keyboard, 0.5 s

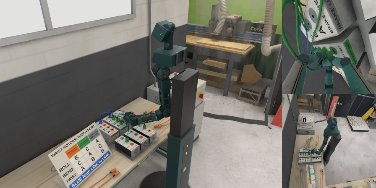R -187 1107 1537, -58 65 49, -31 39 -87, 15, tips 0 -18 153, -9 -5 138, -17 10 153. Base. Camera 1252, -1 48 88, 100 2 0

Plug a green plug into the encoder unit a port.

> d1 f4 x15
